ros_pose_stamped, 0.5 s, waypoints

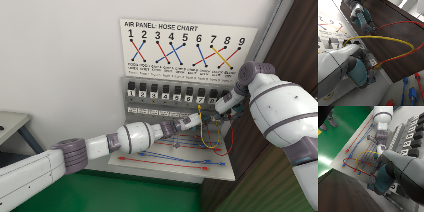R 886 -175 242, 36 -38 -85, -22 85 -48, 0, tips 25 45 133, 27 72 135, 9 56 78. L 944 -80 110, 69 -56 -45, -27 38 -89, 0, tips 27 -45 134, 27 -72 137, 9 -56 78. Base. Camera 276 -102 708, 70 35 -63, 48 -88 4
right_pose: {position: {x: 0.8860, y: -0.1752, z: 0.2416}, orientation: {x: -0.152, y: 0.950, z: -0.225, w: 0.155}}
right_gripper: {position: 0.0000}
right_thumb: {thumb_x: 0.0247, thumb_y: 0.0446, thumb_z: 0.1333}
right_index: {index_x: 0.0269, index_y: 0.0717, index_z: 0.1351}
right_middle: {middle_x: 0.0089, middle_y: 0.0556, middle_z: 0.0784}
left_pose: {position: {x: 0.9440, y: -0.0801, z: 0.1096}, orientation: {x: -0.318, y: 0.791, z: -0.458, w: 0.253}}
left_gripper: {position: 0.0000}
left_thumb: {thumb_x: 0.0270, thumb_y: -0.0445, thumb_z: 0.1341}
left_index: {index_x: 0.0267, index_y: -0.0719, index_z: 0.1369}
left_middle: {middle_x: 0.0086, middle_y: -0.0558, middle_z: 0.0784}
base: {forward: 0.0000, left: 0.0000, turn_left: 0.000}

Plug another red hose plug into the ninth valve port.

right_pose: {position: {x: 0.8862, y: -0.1737, z: 0.2414}, orientation: {x: -0.152, y: 0.950, z: -0.226, w: 0.155}}
right_gripper: {position: 0.0003}
right_thumb: {thumb_x: 0.0252, thumb_y: 0.0480, thumb_z: 0.1321}
right_index: {index_x: 0.0272, index_y: 0.0669, index_z: 0.1324}
right_middle: {middle_x: 0.0089, middle_y: 0.0556, middle_z: 0.0791}
left_pose: {position: {x: 0.9366, y: -0.0816, z: 0.1096}, orientation: {x: -0.304, y: 0.800, z: -0.469, w: 0.217}}
left_gripper: {position: 0.0030}
left_thumb: {thumb_x: 0.0269, thumb_y: -0.0412, thumb_z: 0.1343}
left_index: {index_x: 0.0266, index_y: -0.0741, index_z: 0.1366}
left_middle: {middle_x: 0.0087, middle_y: -0.0558, middle_z: 0.0783}
base: {forward: 0.0000, left: 0.0001, turn_left: 0.001}
